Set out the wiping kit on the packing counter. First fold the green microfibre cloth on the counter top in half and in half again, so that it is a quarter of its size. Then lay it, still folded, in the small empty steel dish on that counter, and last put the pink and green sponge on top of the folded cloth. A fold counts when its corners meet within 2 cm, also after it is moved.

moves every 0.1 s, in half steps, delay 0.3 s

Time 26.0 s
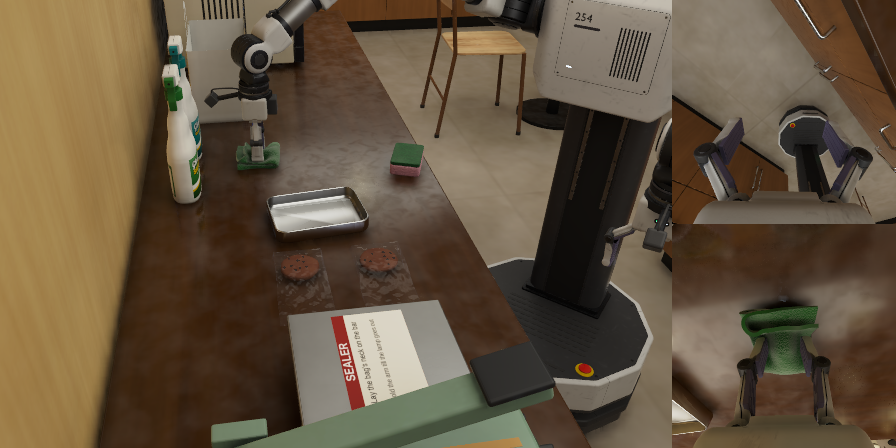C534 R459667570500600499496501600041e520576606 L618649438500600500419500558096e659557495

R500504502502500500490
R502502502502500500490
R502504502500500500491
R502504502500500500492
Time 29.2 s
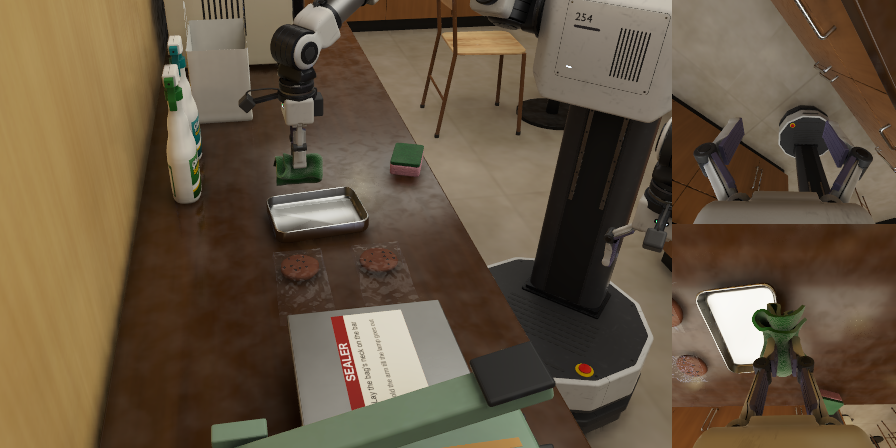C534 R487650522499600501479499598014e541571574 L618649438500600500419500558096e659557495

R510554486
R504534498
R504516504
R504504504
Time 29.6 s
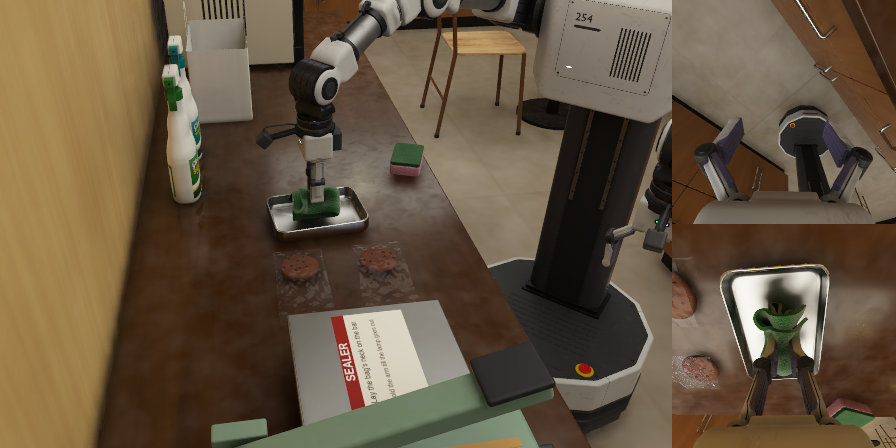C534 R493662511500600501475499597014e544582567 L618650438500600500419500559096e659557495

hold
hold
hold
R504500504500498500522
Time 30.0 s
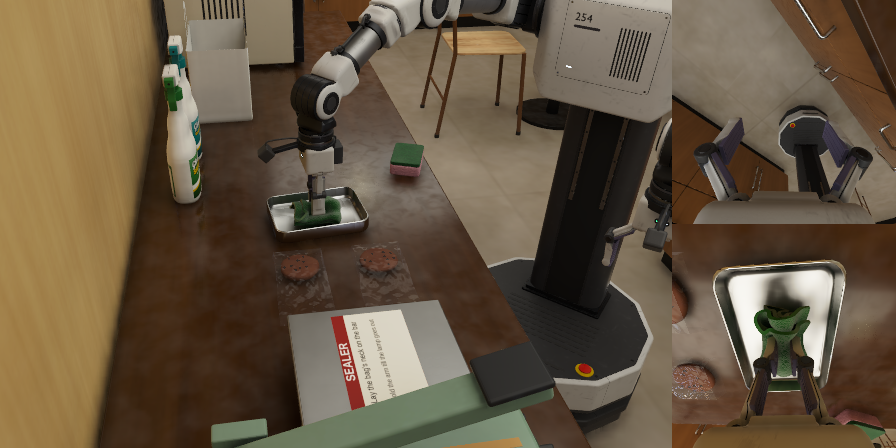C534 R493665510499600500475500597014e543583566 L618649438500600500419500559096e659557495

R504498504500498500540
R502498502500498500539
R502496502
hold
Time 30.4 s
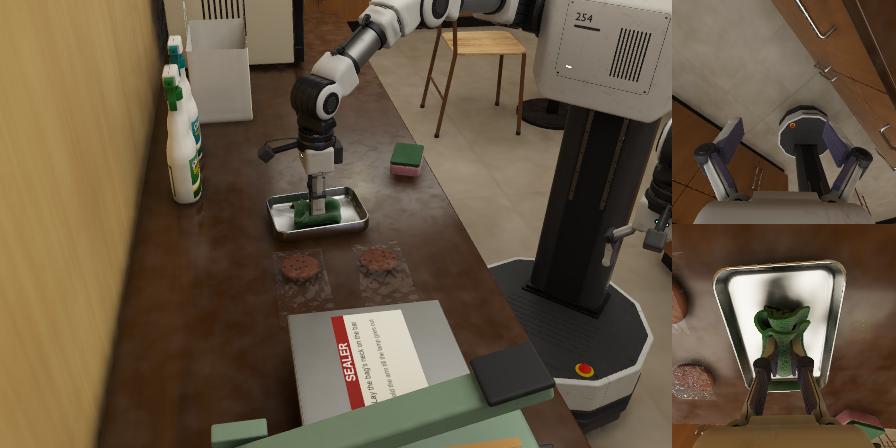C534 R493665510500600500475500597021e544583566 L618650438500600500419500558096e659557495

hold
hold
hold
hold
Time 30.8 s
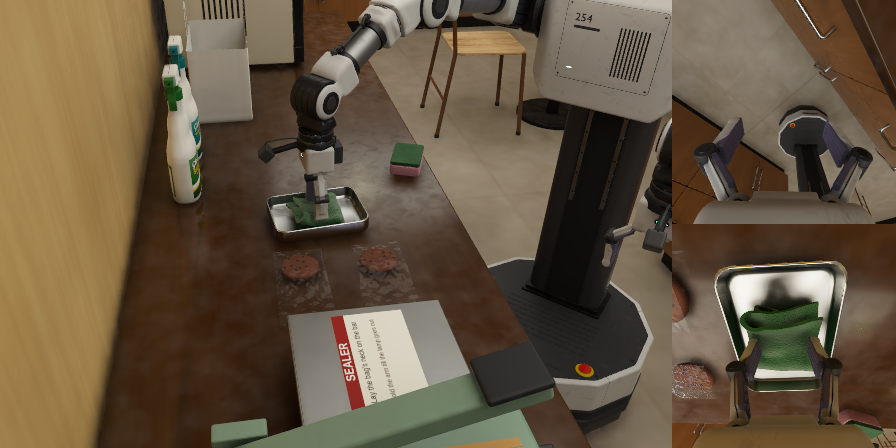C534 R493665510500600500474500597060e544583566 L618650438500600500419500559096e659557495

R502498504
R502498506
hold
hold
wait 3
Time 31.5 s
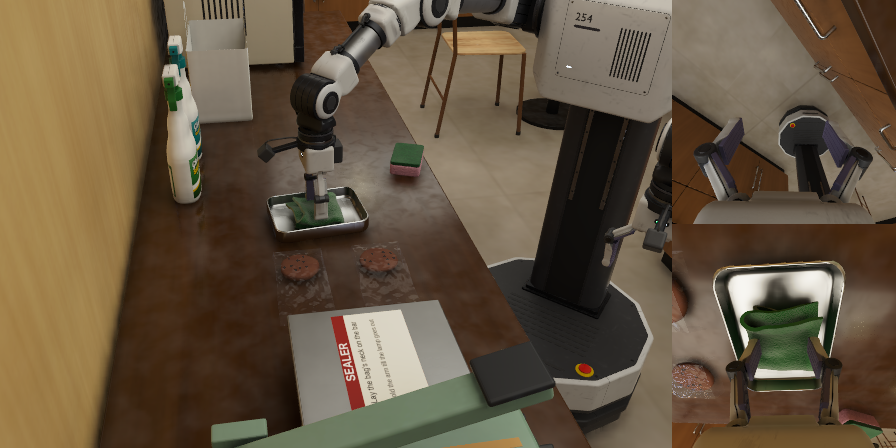C534 R493665511500600500474500597060e543583567 L618649438500600500419500559096e659557495

R504476504
R508450508
R525426527500490500500
R546418550500478500527
R564428568500466500500
R573446580500458500500
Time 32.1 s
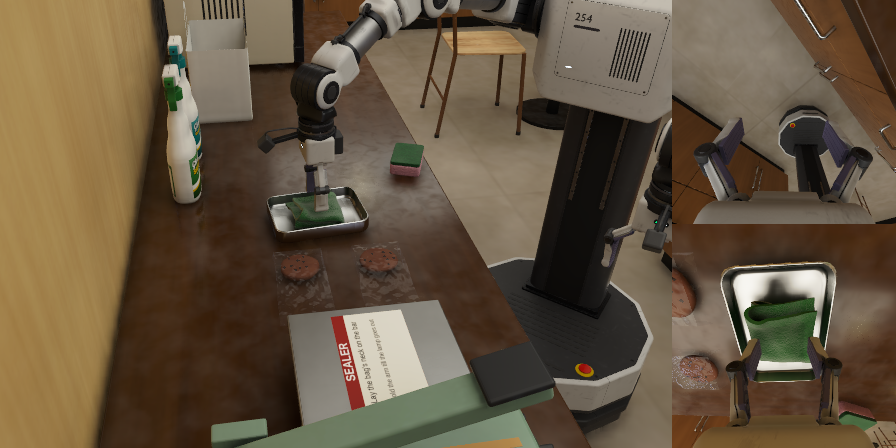C534 R494659512500600500474500597060e544579568 L617650438500600500419500559096e659557495

R579466587502454500500
R581476591502456498500
R581486591502460498500
R581490591502460498500
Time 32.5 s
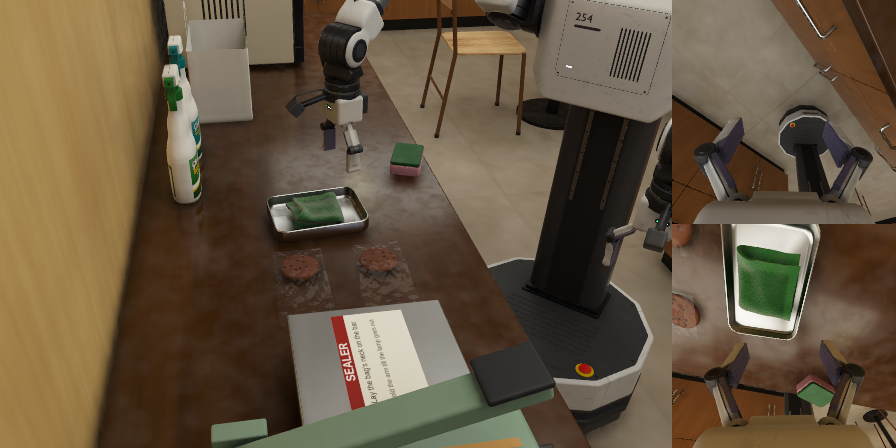C534 R507646525499600499451500587087e549553577 L618649438500600500419500558096e659557495

R583498591502458498500
R583506591502456498500
R581516589502452498500
R575526584502446498500
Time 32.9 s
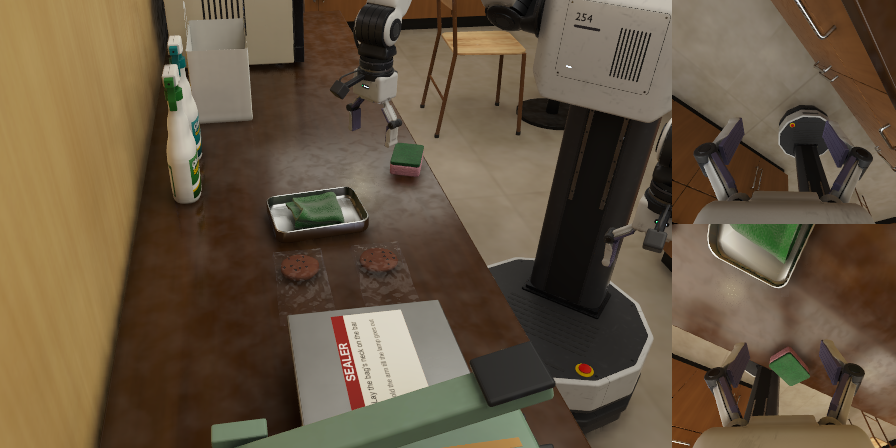C534 R523643543499600499428500569087e556536590 L618649438500600500419500559096e659557495

R560534566502444498500
R543538545502448500500
R523538525502466500500
R512536512502484500500
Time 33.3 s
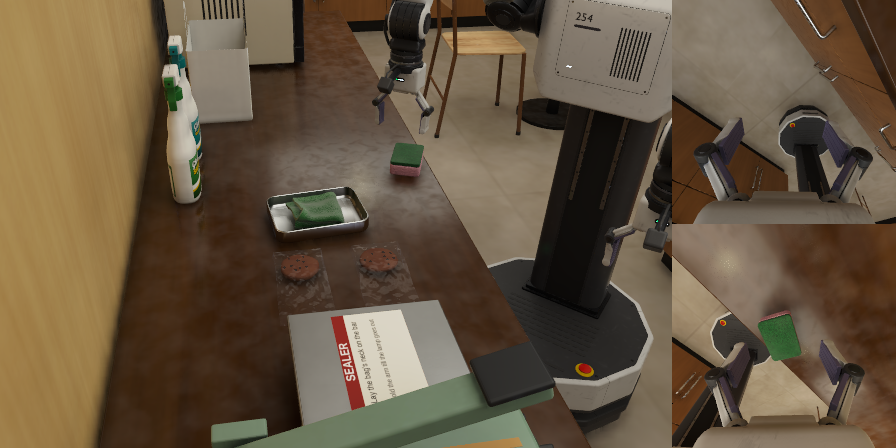C534 R540648562500600499406500535087e560528601 L618649438500600500419500559096e659557494

R504522506
R502508504
hold
hold
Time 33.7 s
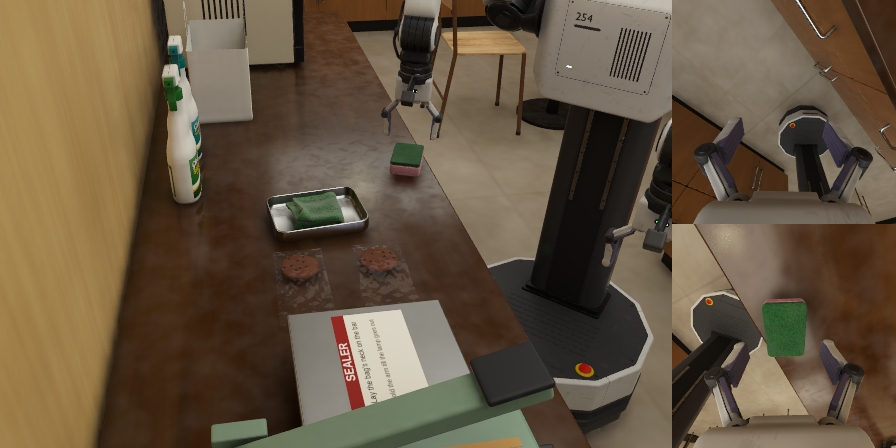C534 R543655565499600500402499520087e558530599 L618650438500600500419500558096e659557494

hold
hold
hold
R498500500
hold
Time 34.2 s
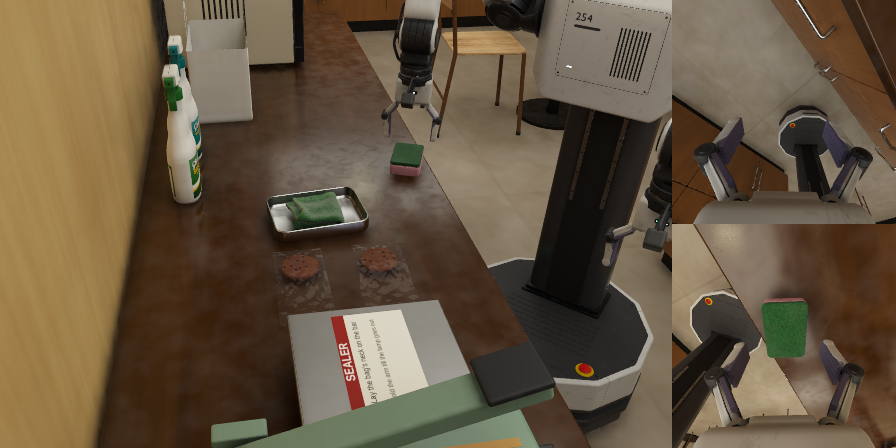C534 R543655565499600500402499520087e558531598 L618649438500600500419500559096e659557495

hold
hold
R502508502
R500518502
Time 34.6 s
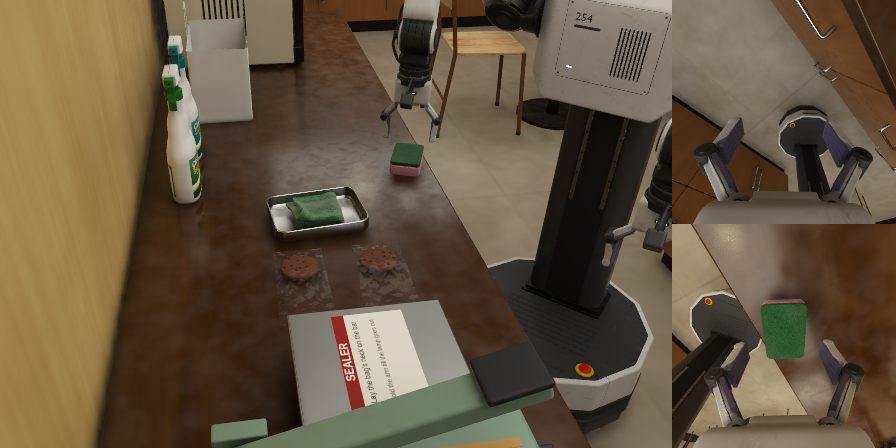C534 R542656565500600500402500520087e557531598 L618649438500600500419500559096e659557495

R500530504500502498500
R498538504
R500540504
R500536502
R502526502
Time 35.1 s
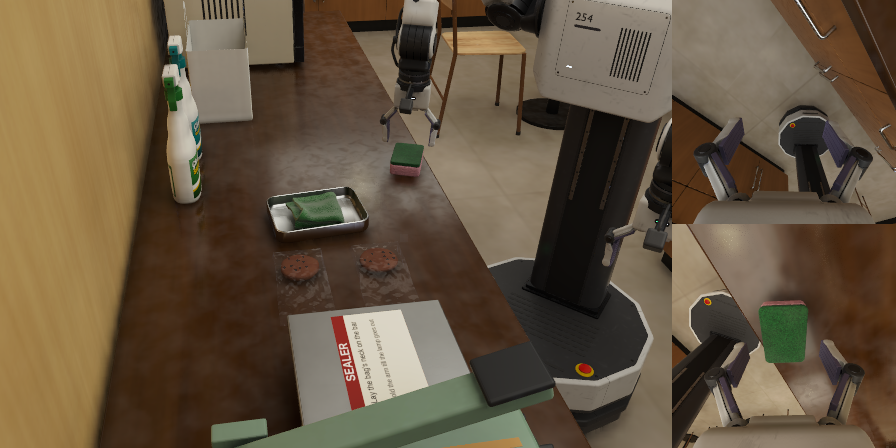C534 R542660565500600500402500521087e554535595 L618649438500600500419500559096e659557495

R502518502
R502508502
hold
hold
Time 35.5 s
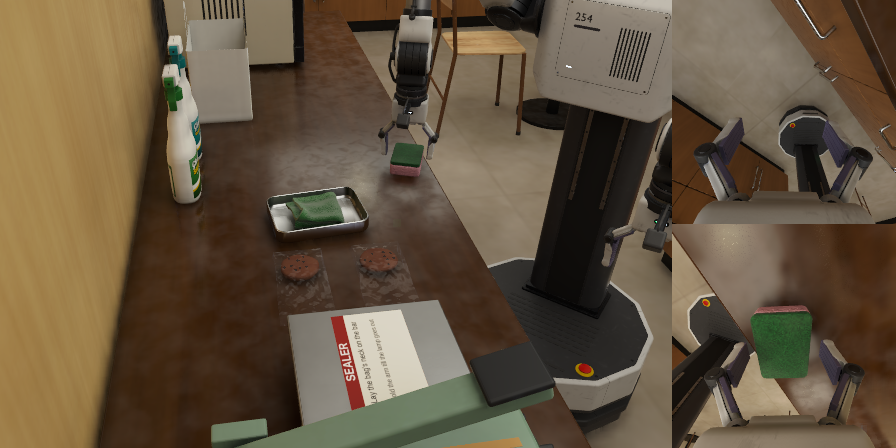C534 R542667565501600500402501521087e551539592 L618650438500600500419500559096e659557495

R502498502500500500461
hold
hold
hold
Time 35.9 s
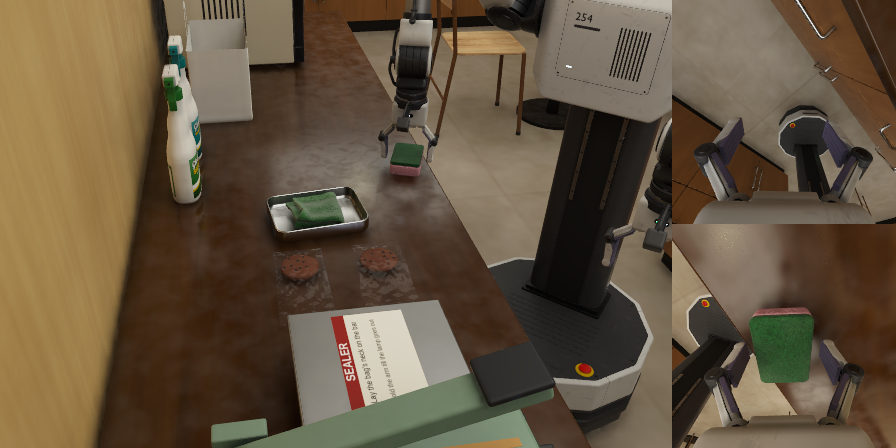C534 R542668565501600500402500521087e551540591 L618649438500600500419500559096e659557495

hold
hold
R500500504
R502484504
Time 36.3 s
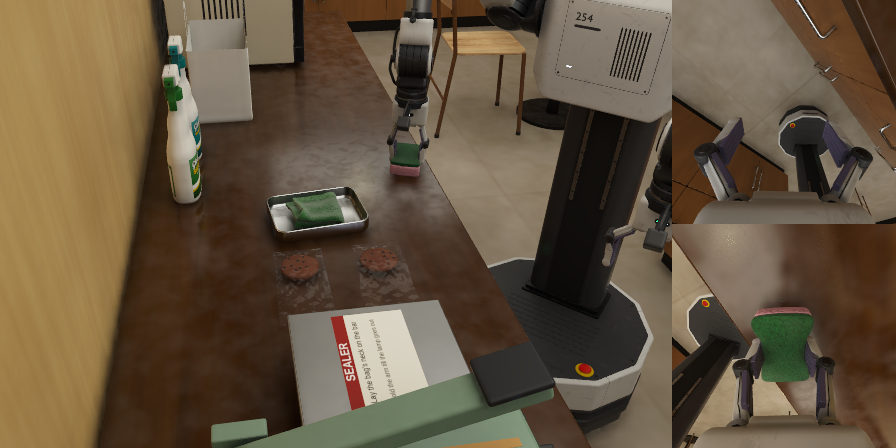C534 R542667565501600500402500521050e551539591 L618649438500600500419500559096e659557495

R502466504
R502448502
R502442502
R502458502
hold
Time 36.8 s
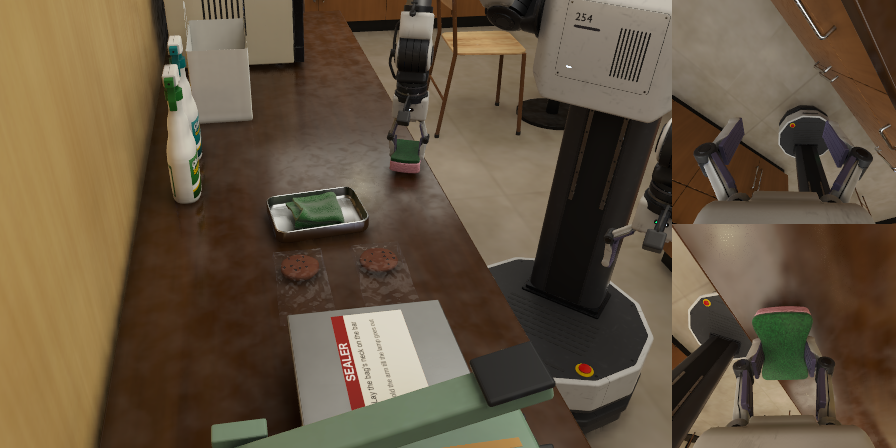C534 R542663565501600500402501521049e552537593 L618650438500600500419500559096e659557495

hold
hold
hold
hold
